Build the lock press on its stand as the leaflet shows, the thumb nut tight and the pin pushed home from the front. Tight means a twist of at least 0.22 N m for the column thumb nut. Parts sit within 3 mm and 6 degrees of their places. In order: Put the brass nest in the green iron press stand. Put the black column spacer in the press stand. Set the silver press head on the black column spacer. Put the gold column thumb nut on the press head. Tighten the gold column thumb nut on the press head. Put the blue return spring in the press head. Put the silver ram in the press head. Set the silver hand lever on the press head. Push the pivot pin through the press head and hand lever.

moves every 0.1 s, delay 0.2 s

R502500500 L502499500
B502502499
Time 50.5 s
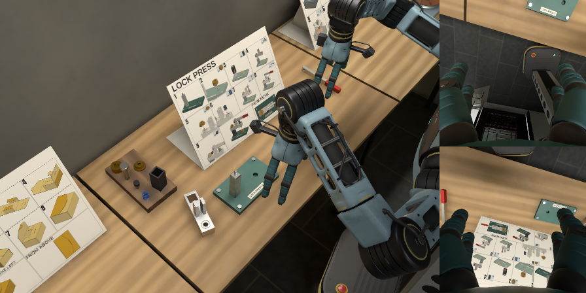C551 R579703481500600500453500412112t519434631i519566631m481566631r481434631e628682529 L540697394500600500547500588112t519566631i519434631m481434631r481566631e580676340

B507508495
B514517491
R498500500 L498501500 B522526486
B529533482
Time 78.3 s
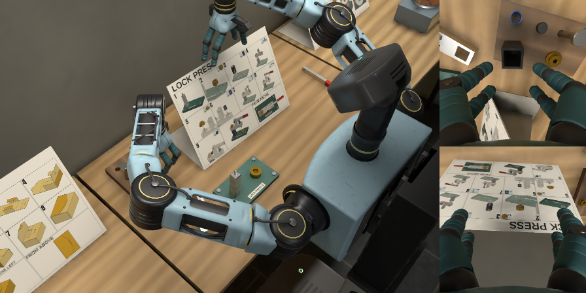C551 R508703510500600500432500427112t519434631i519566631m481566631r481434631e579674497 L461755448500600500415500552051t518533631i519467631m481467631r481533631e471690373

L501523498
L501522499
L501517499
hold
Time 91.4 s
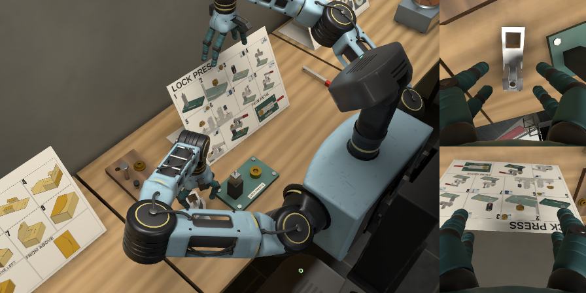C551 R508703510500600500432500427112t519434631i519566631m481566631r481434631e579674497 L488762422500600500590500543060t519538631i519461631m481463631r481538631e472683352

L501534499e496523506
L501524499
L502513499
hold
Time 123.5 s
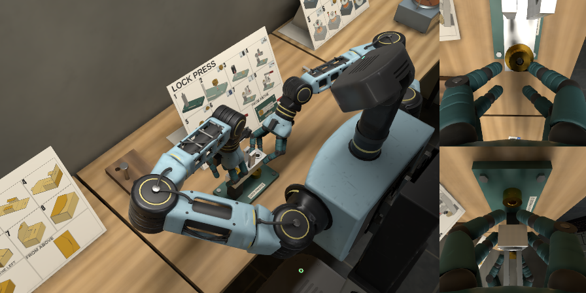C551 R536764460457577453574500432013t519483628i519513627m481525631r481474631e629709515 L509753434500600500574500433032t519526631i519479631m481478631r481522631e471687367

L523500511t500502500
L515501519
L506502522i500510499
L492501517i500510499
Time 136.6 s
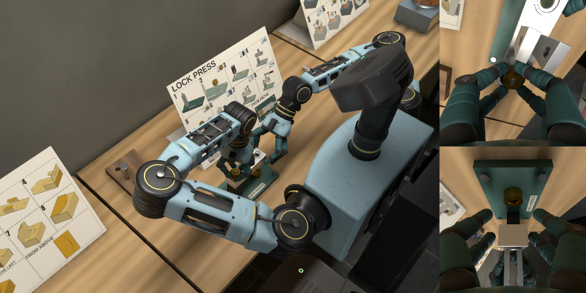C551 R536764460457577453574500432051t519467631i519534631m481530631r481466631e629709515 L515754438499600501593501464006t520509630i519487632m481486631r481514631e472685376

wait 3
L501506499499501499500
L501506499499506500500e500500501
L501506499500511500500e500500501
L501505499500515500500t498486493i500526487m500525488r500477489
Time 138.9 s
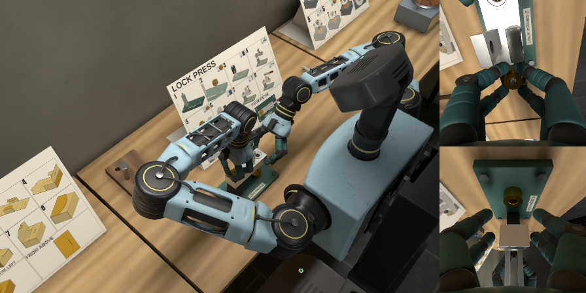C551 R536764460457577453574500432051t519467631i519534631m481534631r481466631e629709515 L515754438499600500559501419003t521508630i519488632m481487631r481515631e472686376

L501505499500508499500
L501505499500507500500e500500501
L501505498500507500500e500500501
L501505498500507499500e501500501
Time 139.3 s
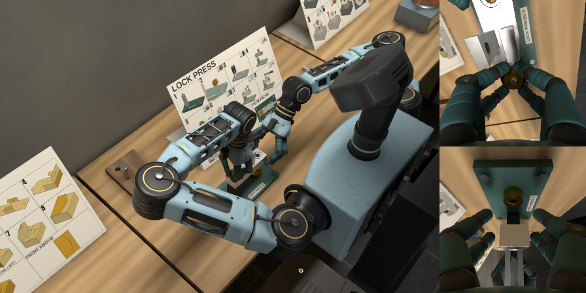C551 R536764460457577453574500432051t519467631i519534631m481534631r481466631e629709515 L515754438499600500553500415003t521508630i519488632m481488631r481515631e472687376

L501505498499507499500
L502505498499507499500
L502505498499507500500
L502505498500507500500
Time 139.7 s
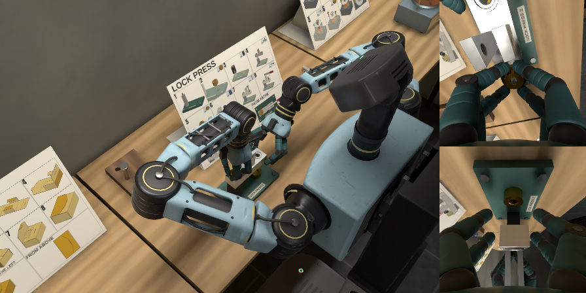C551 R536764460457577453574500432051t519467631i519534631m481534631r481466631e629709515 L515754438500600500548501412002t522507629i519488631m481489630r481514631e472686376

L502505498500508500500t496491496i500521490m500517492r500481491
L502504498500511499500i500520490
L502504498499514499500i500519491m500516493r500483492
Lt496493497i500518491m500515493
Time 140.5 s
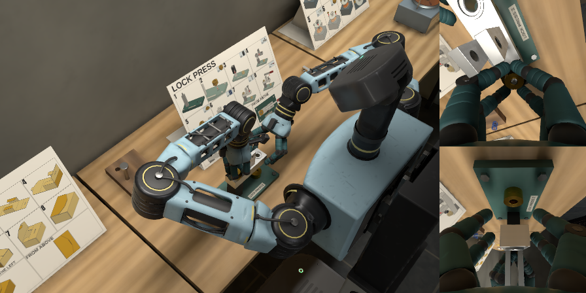C551 R536764460457577453574500432051t519467631i519534631m481534631r481466631e629709515 L515754438500600500532500405000t522504629i519489631m481490630r481514631e472687376

Lt497498499i500512495m500509496r500489495
L501503498t497502500i500506497m500504498r500493497
L501502498t497511502i500496499m500495500r500502499
Lt497517502i500489500m500489501r500507500
Lt497519503i500487501m500487502r500508501
Lt498517502m500488501r500509501
L500501498t498507501i500495501m500494501r500507501
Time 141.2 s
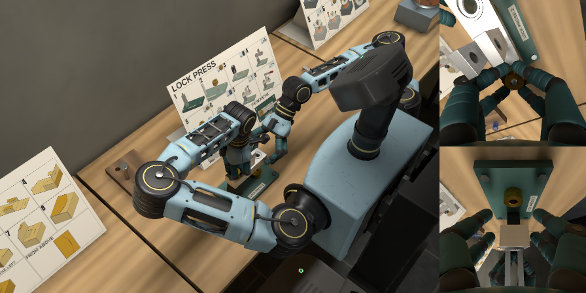C551 R536764460457577453574500432051t519467631i519534631m481534631r481466631e630709515 L515755438500600500531500405006t521509629i519487630m481487630r481516630e472687377

Lt499501500m500499500r500503500
Lt499498500i500499500r500499500
Lt500498500
hold
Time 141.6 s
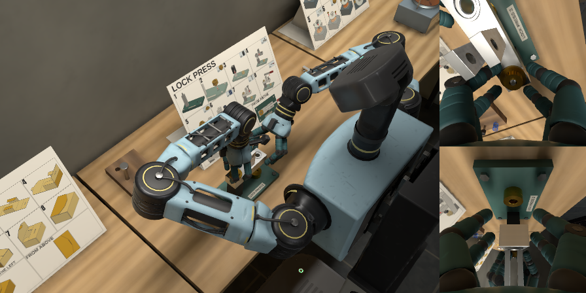C551 R536764460457577453574500432051t519467631i519534631m481534631r481466631e629709515 L515755438500600500530500405031t518524631i519477631m481477631r481524631e472687376

L501500499
L501499498
hold
L501499498500498500500
L501499498500488500500
L501499499500476500500
L500499499500467500500
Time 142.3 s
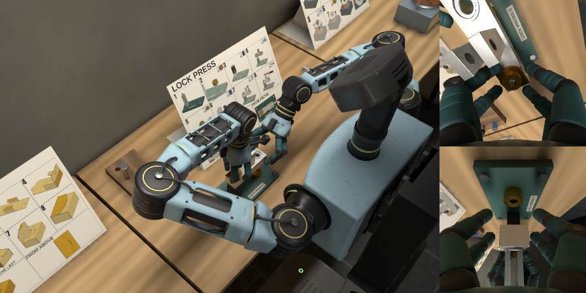C551 R536764460457577453574500432051t519467631i519534631m481534631r481466631e629709515 L515755438500600500531500405029t518523631i519477631m481477631r481522631e472687376

L500499499501463500500
L500500499501462500500e501495499
L501500499501462500500
L501500499500463500500
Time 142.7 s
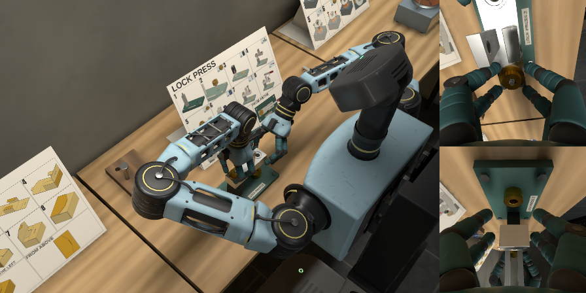C551 R536764460457577453574500432051t519467631i519534631m481534631r481466631e629709515 L515754438500600500560500420029t518523631i519477631m481477631r481522631e472686376

L501499499500465500500
L500500499500475500500
hold
hold
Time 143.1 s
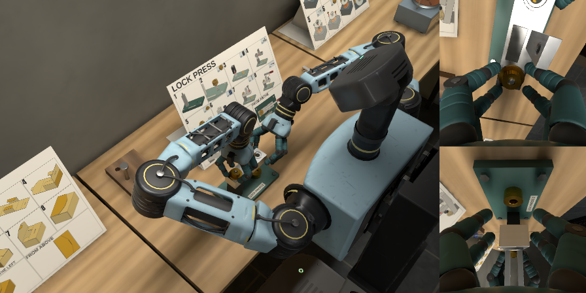C551 R536764460457577453574500432051t519467631i519534631m481534631r481466631e629709515 L516754437500600500588500453029t518523631i519477631m481477631r481522631e472685376

hold
hold
L501499499t500495500i500504500m500505500r500495500
hold
Lt500495500i500504500m500505500
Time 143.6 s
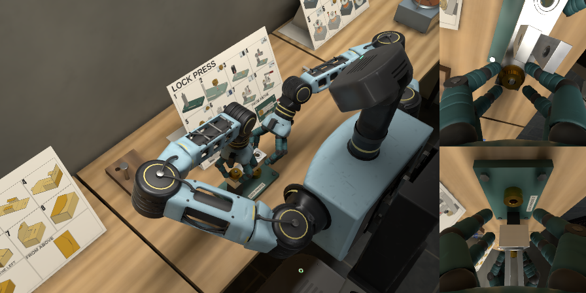C551 R536764460457577453574500432051t519467631i519534631m481534631r481466631e629709515 L515755437500600500593500463029t518523631i519477631m481477631r481522631e472685376

Lt500495500i500504500m500505500r500495500
Lt500495500i500504500m500505500r500495500
Lt500495500i500504500m500501500
Lt500495500i500504500r500495500
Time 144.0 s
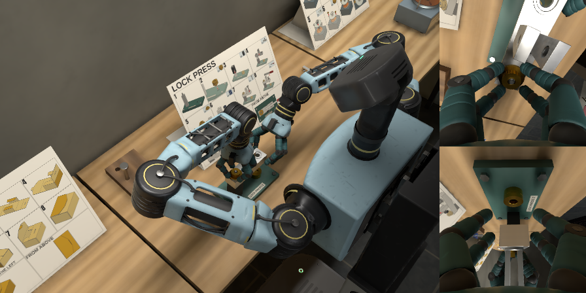C551 R536764460457577453574500432051t519467631i519534631m481534631r481466631e629709515 L516754437500600500593500463019t518517631i519481631m481482631r481517631e472685376

Lt500500499i500504500
L500501499i500505500
L500502499t500502500i500505500
L500503499t500493498i500508497m500510497r500492497
L500504499m500510496r500491496
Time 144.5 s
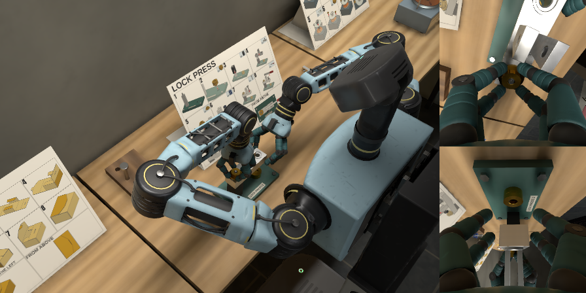C551 R536764460457577453574500432051t519467631i519534631m481534631r481466631e629709515 L516754437500600500593500463012t518513631i519485631m481482632r481512631e472685376

Lt500492498i500509496m500511496r500490496
Lt500493497i500510495m500510496r500489495
Lt500492497i500512495m500511496r500488495
Li500513494m500513495r500487494
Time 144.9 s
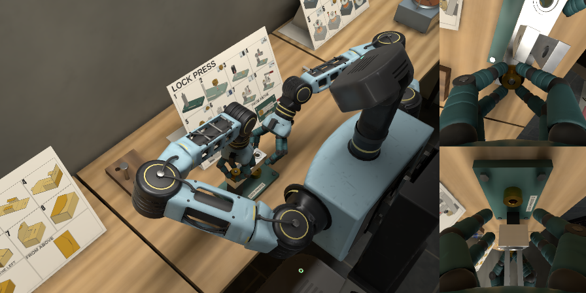C551 R536764460457577453574500432051t519467631i519534631m481534631r481466631e629709515 L516754437500600500593500463009t519511630i519486631m481486630r481511631e472685376

Lt500491497i500515494m500514495r500485494
Lt500490496i500516493m500515494r500484493
Lt500489496i500517492m500516493r500483492
Lt500488495i500518491m500517492r500482491
L500504499500502500500i500519491m500519492r500481490
L500504499500507500500t500487494i500521490m500520491r500479489
L500504499500511500500
L500504500500514500500t499486493i500523488m500522489r500477488
L500504500500515500500t499485493i500524488m500522489r500477487
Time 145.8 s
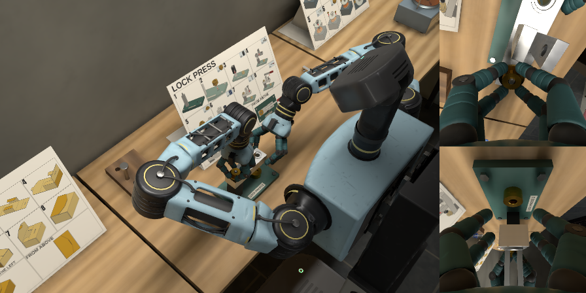C551 R536764460457577453574500432051t519467631i519534631m481534631r481466631e629709515 L515754437500600500591500459009t519511630i519486631m481486630r481511631e472685376

L501504500500515500500i500525486m500523488r500476486
L501504500500516500500t498484493i500527486m500523488r500475486e501500502
L501503500499516500500t497484492i500528485m500523487r500474485
L502503501499514500500t497484492i500529484m500524486r500473484
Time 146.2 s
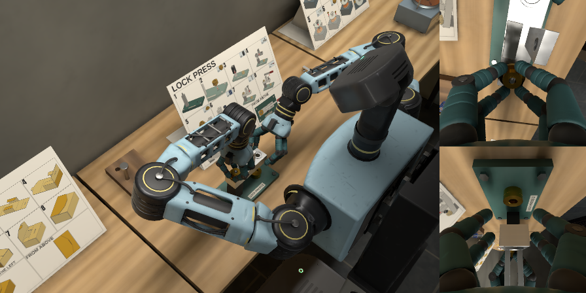C551 R536764460457577453574500432051t519467631i519534631m481534631r481466631e629709515 L515755437500600501584500446008t522509629i519486631m481489630r481510630e472686376

Lt496483491i500530483m500525485r500472483
Lt496482491i500531482m500526484r500471482
L501500500500498500500t496482490i500532481m500527483r500470481
Lt496481489i500533480m500528482r500469480
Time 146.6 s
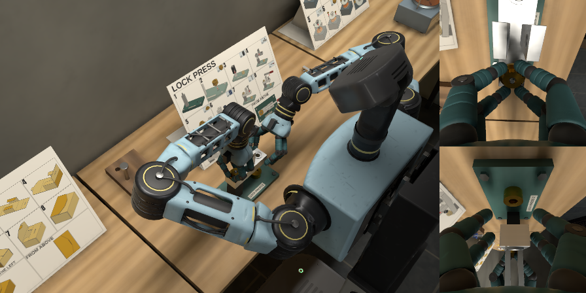C551 R535764460457577453574500432051t519467631i519534631m481534631r481466631e629709515 L515755437500600500577500436007t522509629i519485631m481490630r481510630e472685376

Lt496480489i500534479m500529481r500468479
Lt496479488i500535478m500530480r500467478
Li500536477m500531479r500466477
hold
L502502502m500530480
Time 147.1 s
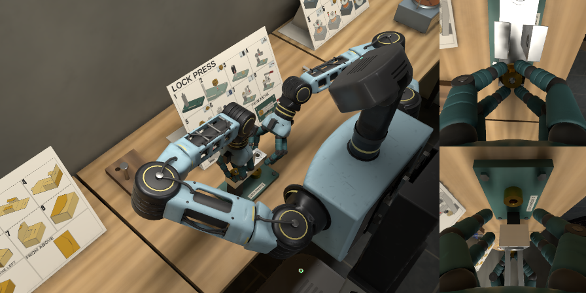C551 R536764460457577453574500432051t519467631i519534631m481534631r481466631e629709515 L515754437500600500578500438007t522509629i519485631m481490630r481510630e472685375

L502503502500504500500i500535478r500467478
L502503502500509500500t496480488
L502503502500511500500i500535479m500529481r500468479
L502503502500509501500
L501500500500500500500
hold
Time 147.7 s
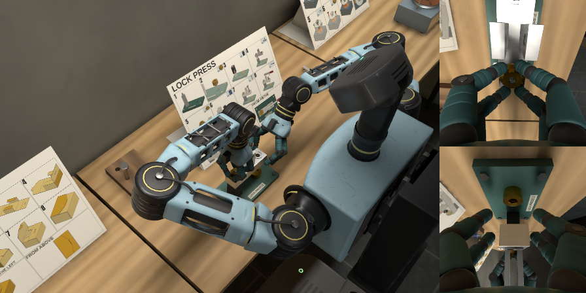C551 R535764460457577453574500432051t519467631i519534631m481534631r481466631e629709515 L515754437500600500574500433007t522509629i519485631m481490630r481510630e472686376

hold
hold
hold
L501500501
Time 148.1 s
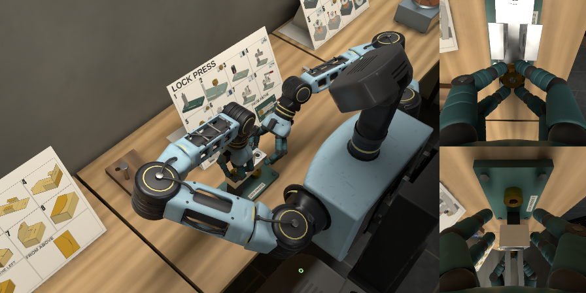C551 R536764460457577453574500432051t519467631i519534631m481534631r481466631e629710515 L515754437500600500575500433007t522509629i519486631m481490630r481510630e472686376

L501501502
L502502503500501500500
L502502503500506500500
L502503503501511500500
L502503503501511500500
hold
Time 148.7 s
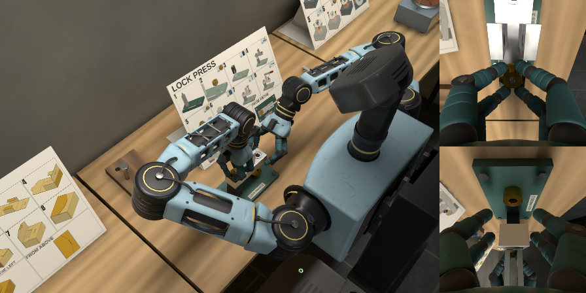C551 R535764460457577453574500432051t519467631i519534631m481534631r481466631e629709515 L515754437500600500573500431007t522509629i519486631m481490630r481510630e472686376

L501500501500498500500
L501500501500497500500
hold
hold
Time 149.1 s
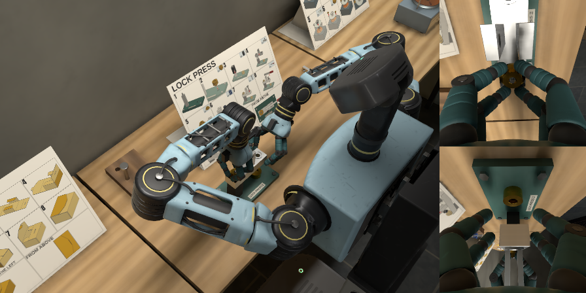C551 R535764460457577453574500432051t519467631i519534631m481534631r481466631e629709515 L515754437500600500570500429007t522509629i519486631m481490630r481510630e472686376

hold
L502501502
L502502503500501500500
L502503503500506500500
L502503503501511500500
L502503503501511500500
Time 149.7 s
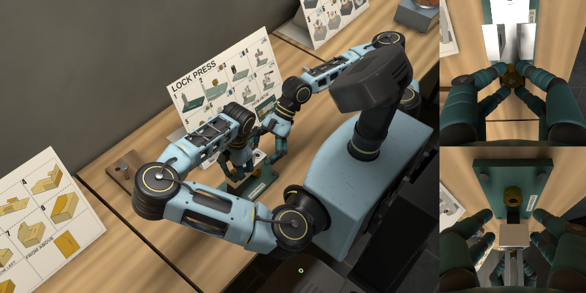C551 R535764460457577453574500432051t519467631i519534631m481534631r481466631e629709515 L515754437500600499570500429007t522509629i519486631m481490630r481510630e472686376

hold
L501500501500497500500t496481490i500534480m500527482
L501500501500496500500
hold
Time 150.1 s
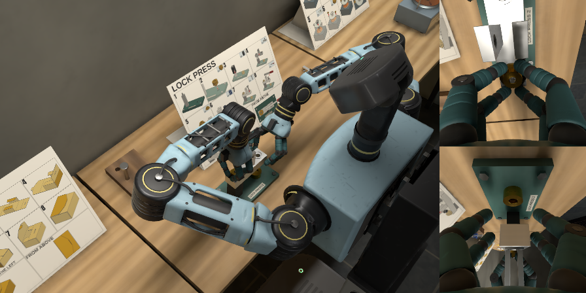C551 R535764460457577453574500432051t519467631i519534631m481534631r481466631e629709515 L515754437500600500565500424007t523509629i519486631m481490630r481510630e472687376

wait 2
L503502502i500533480r500469480
L504503502500501501500m500526483
L504504502500506501500t496482490i500532481r500469481
L504504502501510501500
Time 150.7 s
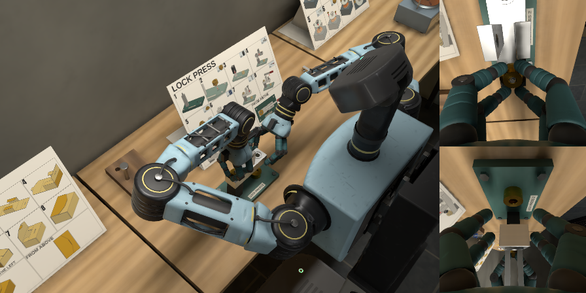C551 R535764460457577453574500432051t519467631i519534631m481534631r481466631e629709515 L515754437500600499567499426007t523509629i519486631m481490630r481510630e472687376

L503504502501510500500r500470481
hold
L502500501500498500500
hold
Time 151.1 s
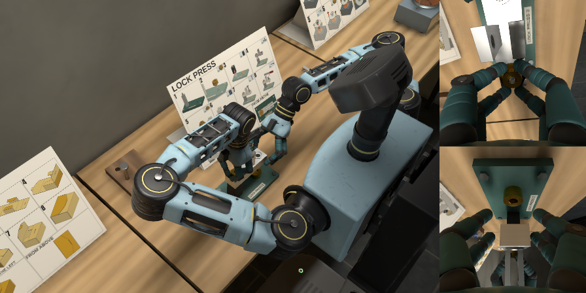C551 R535764460457577453574500432051t519467631i519534631m481534631r481466631e629709515 L515754437499600500563500422007t523508629i519485631m481491630r481510630e472687376

hold
hold
hold
L503502502i500532482m500525484r500470482
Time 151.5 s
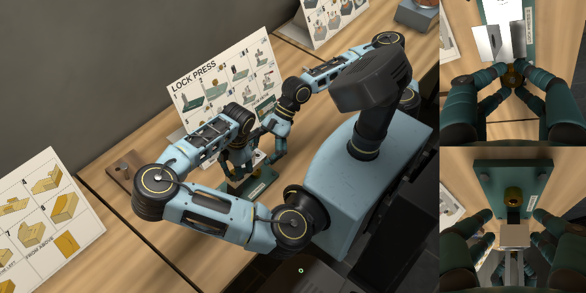C551 R535764460457577453574500432051t519467631i519534631m481534631r481466631e629710515 L515754437500600500563500423007t523508629i519485631m481491630r481510630e472687376

L504503502500502501500
L505504502500506500500
L504504502500511500500t495484491i500531483m500524485r500471483
L504504502500511500500
L502500501500500500500
hold
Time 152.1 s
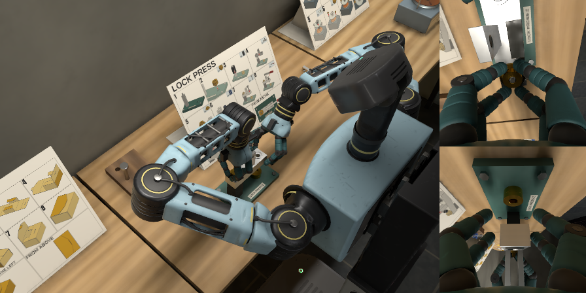C551 R535764460457577453574500432051t519467631i519534631m481534631r481466631e629709515 L515754437500600500560500420006t523508629i519485631m481491630r481510630e472687376

hold
hold
hold
hold
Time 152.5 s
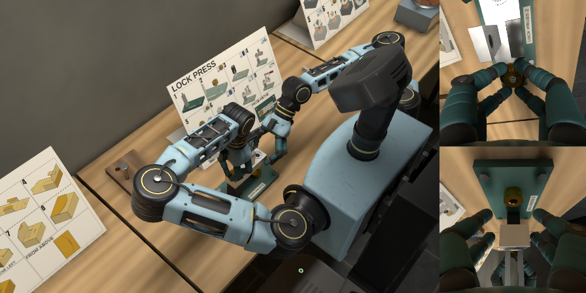C551 R535764460457577453574500432051t519467631i519534631m481534631r481466631e630710515 L515754437500600500560500420006t524508629i519486630m481492629r481510630e472687375

L504502502i500530484m500522486r500472483
L505504503500501500500t495485492
L505504503500506500500i500529484m500521486
L505504503499510500500r500472484
L505504503499510500500
hold
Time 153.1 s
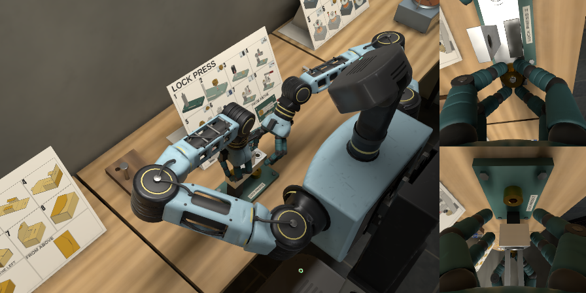C551 R535764460457577453574500432051t519467631i519534631m481534631r481466631e629709515 L515754437500600500559500419006t524508629i519485630m481492629r481511630e472687376

L502500501500498500500
hold
hold
hold
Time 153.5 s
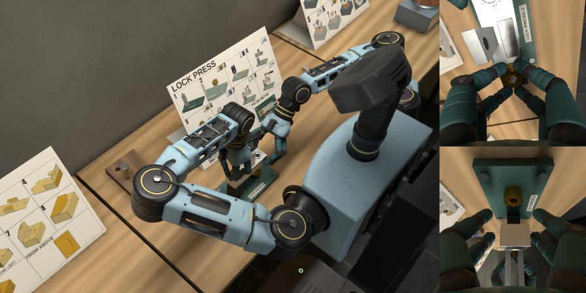C551 R535764460457577453574500432051t519467631i519534631m481534631r481466631e629709515 L514755437500600500554500416006t524508629i519486630m481492629r481510630e472688376

hold
L505501502
L507503503500500501500
L507503503501505501500
L507503503501510500500i500528485m500520487r500474484
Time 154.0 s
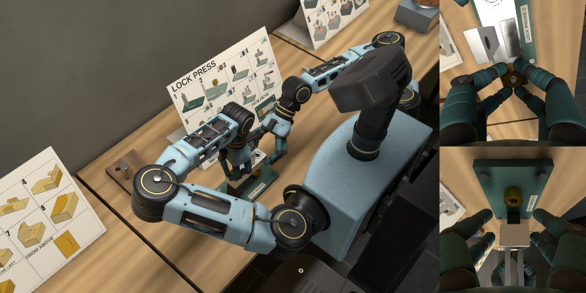C551 R535764460457577453574500432051t519467631i519534631m481534631r481466631e630709515 L514754437500600500555500417006t524508629i519486630m481492629r481510630e472688376

L507503503500510500500
hold
hold
hold
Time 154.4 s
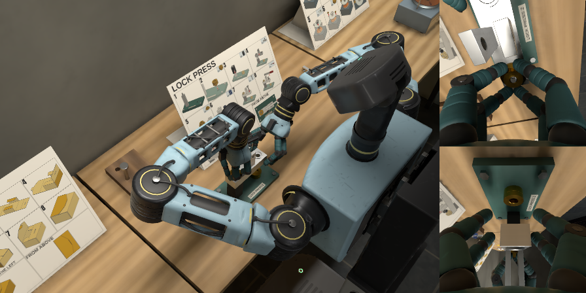C551 R535764460457577453574500432051t519467631i519534631m481534631r481466631e629709515 L514755437500600501550501413006t524507629i519486630m481493629r481509630e472688376

L503499501500500500500t494486493i500527486m500518488r500475485
hold
hold
hold
hold
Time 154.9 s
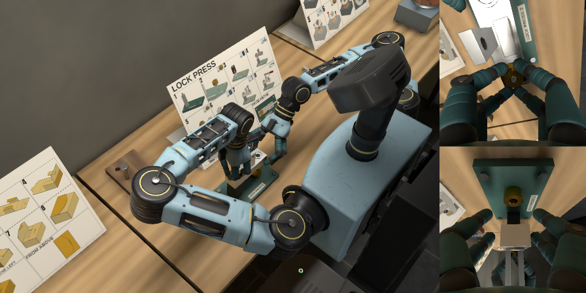C551 R535764460457577453574500432051t519467631i519534631m481534631r481466631e630709515 L514755438501600501550500413006t524508629i519486630m481494629r481509630e471688375

L506500502
L507501502500502501500i500526487m500517489r500476486
L508501502499507501500t494487493
L507501502499512501500r500477486
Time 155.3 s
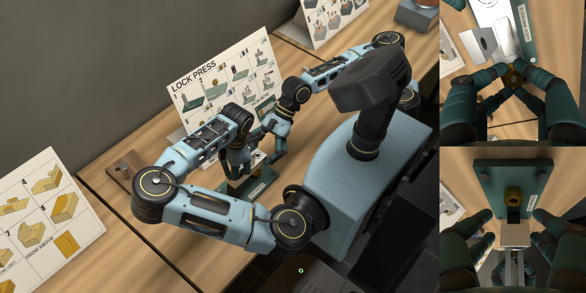C551 R535764460457577453574500432051t519467631i519534631m481534631r481466631e630709515 L514755438500600501550500413005t524508629i519486630m481494629r481509630e471688375

L507501502498511501500
L507501501499508501500m500516490r500478487
L508501501t493488494i500525489m500514491
hold
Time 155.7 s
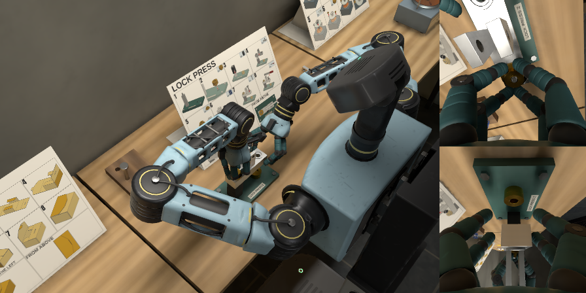C551 R535764460457577453574500432051t519467631i519534631m481534631r481466631e629709515 L514755438500600500543500410005t525507629i519486630m481495628r481508630e472688376

Lt493489494i500524489m500513491r500479488
Lt494489495i500523490m500513492r500480489
L508500501t494494497i500516494m500506496r500487493
Lt494505500i500503499m500493500r500502499
L508499501t495514502i500493501m500484502r500513501
Lt494516502i500490502m500482503r500515501
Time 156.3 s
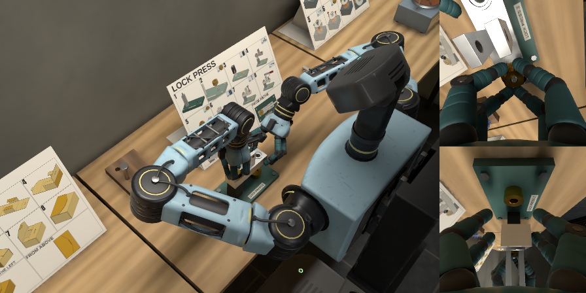C551 R535764460457577453574500432051t519467631i519534631m481534631r481466631e630709515 L514755438500600501542501409005t525507629i519486630m481495628r481508630e472688376

Lt495516502i500488502r500516501
Lt496511501i500492501m500493501r500514501
Lt499502501i500498501r500507501
Lt500498500i500501500r500500501
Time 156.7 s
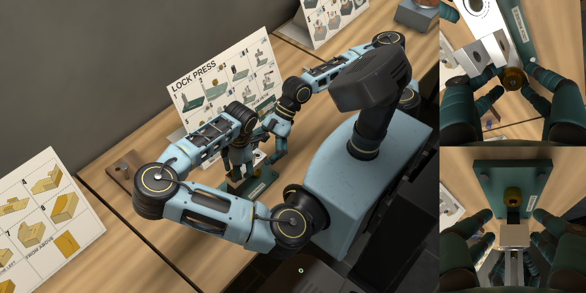C551 R536764460457577453574500432051t519467631i519534631m481534631r481466631e630709515 L516754438499600500539500408029t519523631i519478631m481479631r481522631e472688377

Lr500497500
L500500499
hold
hold
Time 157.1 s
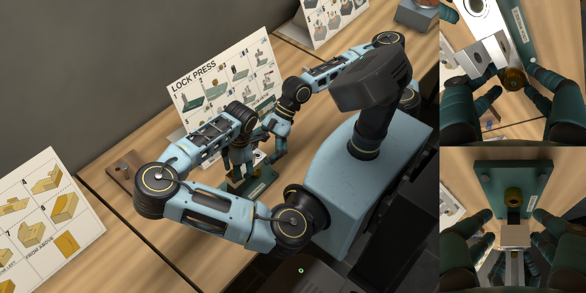C551 R535764460457577453574500432051t519467631i519534631m481534631r481466631e630709515 L516754438499600500539500408030t519523631i519477631m481477631r481524631e472688377

L500499498r500499500
hold
L500498498
L501498498500494500500
L501498498500484500500
